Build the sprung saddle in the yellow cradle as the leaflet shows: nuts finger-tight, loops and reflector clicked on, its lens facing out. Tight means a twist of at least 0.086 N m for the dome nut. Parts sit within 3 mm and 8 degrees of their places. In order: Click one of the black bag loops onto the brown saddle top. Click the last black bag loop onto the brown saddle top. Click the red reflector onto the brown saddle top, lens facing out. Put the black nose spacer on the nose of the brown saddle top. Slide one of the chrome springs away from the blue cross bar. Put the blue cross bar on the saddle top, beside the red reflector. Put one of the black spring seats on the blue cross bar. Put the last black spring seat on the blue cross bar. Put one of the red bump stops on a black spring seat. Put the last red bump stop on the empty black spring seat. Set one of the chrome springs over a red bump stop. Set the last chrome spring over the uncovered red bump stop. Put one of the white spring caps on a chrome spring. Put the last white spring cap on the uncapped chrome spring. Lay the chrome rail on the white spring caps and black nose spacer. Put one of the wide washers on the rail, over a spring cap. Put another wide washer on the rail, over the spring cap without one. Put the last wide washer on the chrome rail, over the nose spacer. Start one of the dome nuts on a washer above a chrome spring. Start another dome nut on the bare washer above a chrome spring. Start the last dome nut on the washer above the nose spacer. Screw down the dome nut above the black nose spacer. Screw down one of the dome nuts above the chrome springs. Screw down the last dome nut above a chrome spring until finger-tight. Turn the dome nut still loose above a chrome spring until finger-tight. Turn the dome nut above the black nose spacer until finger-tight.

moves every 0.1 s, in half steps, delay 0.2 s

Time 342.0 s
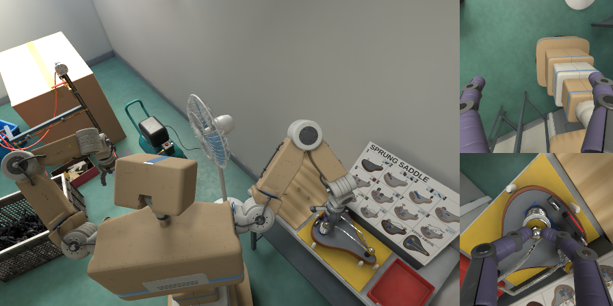C550 R579768375500600500514500599011t500486646i500514647e545660398 L369736413500600500599500513126t500575646i500426647e327663379

R500498496500606500500
R498498498500582500500
R498498498500542500500
hold
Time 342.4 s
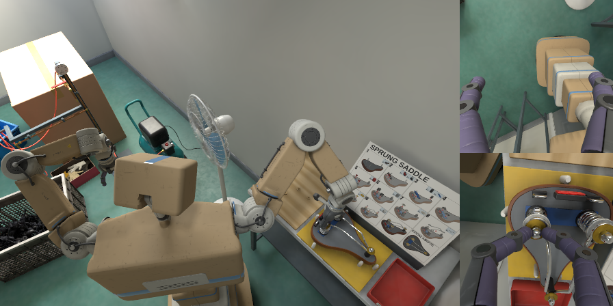C550 R579768375500600500578500562011t500486646i500514647e546658396 L369736413500600500599500513126t500575646i500426647e327663379

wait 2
Rt500504498i500492497
Rt500501499i500497499
Rt500499500i500501500
Rt500497500i500503500
Rt500495500i500506500
Rt500494500i500506500
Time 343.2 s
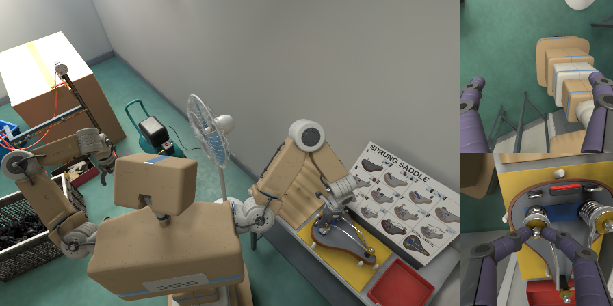C550 R579768375500600500584500554012t500486646i500514647e546658395 L369736413500600500599500513126t500575646i500426647e327663379

Rt500497500i500504499
Ri500501499
R500494496500498500500
R498482496500490500500i500499500
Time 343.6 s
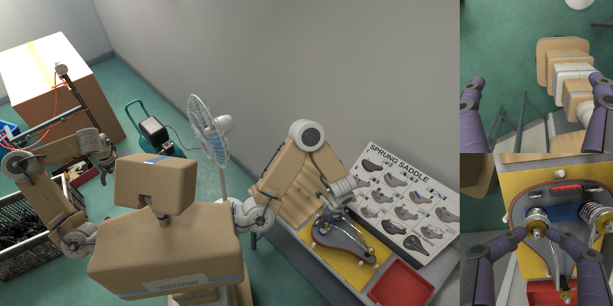C550 R579768375500600500584500554023t500480646i500520647e546658395 L369736413500600500599500513126t500575646i500426647e327663379

R498472498500478500500
R498478498500450500500
R498490498500422500500
R500496498502404500500
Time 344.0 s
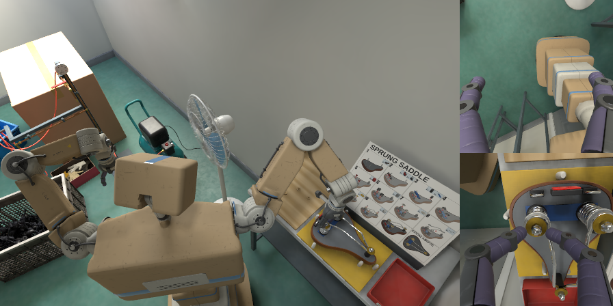C550 R579765375500600500580500560023t500480646i500519646e544656395 L369736413500600500599500513126t500575646i500426647e327663379

R500498498502400500500e498504504
R500498498500400500500
R498496496500402500500
R498496496500400500500
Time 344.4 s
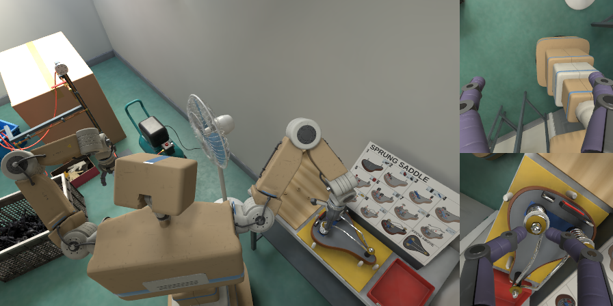C550 R579764375500600500527500596022t500480646i500519646e543657397 L369737413500600500599500513126t500575646i500426647e327663379

R498498498500402500500
R500498498500400500500
R498496498500400500500e498504506
R498496496500402500500
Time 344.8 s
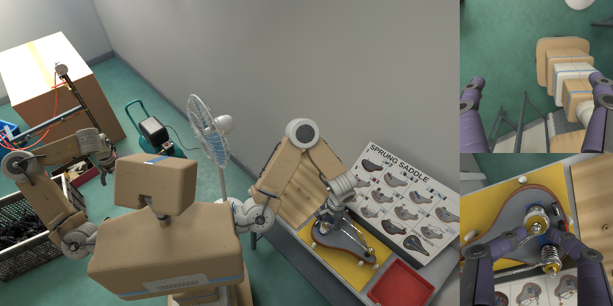C550 R579764375500600500457500590022t500480646i500519646e543659399 L368736413500600500599500513126t500575646i500426647e327663379

R498498498502402500500
R498498498500400500500
R500496496500402500500
R498496498500400500500
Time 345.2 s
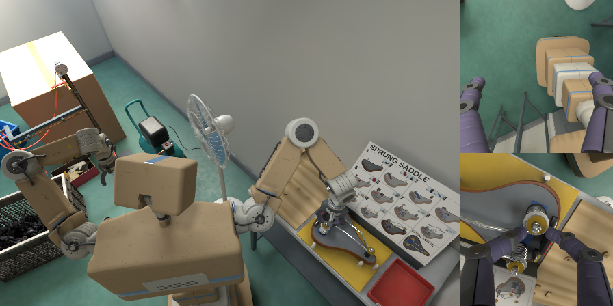C550 R579764375500600500407500537022t500480646i500519646e543660400 L368736413500600500599500513126t500575646i500426647e327663379

R498498498500400500500
R498498498500400500500e498504504
R500496496500402500500
R498496496502400500500
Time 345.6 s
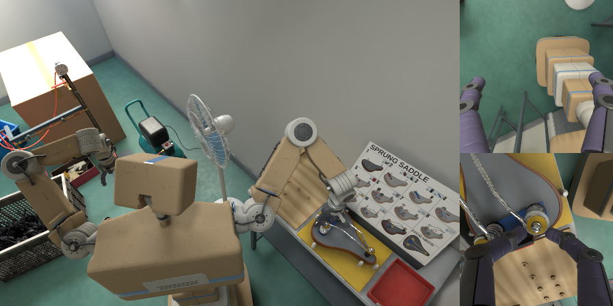C550 R579764375500600500406500466022t500480646i500519646e543663403 L369736413500600500599500513126t500575646i500426647e327663379

R498498496502402500500
R498498498500402500500
R500496498500408500500
R498496498500418500500
